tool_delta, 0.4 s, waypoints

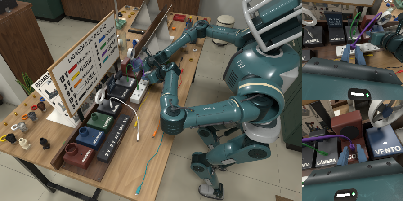R -100 805 1026, -75 61 25, 32 0 95, 26. L -31 707 833, -62 60 50, 63 0 78, 16. Base. Camera 886, 0 73 68, 100 0 0

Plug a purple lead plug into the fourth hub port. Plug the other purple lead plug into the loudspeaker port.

R522509412501501498501 L501508504502500499484 B500500500
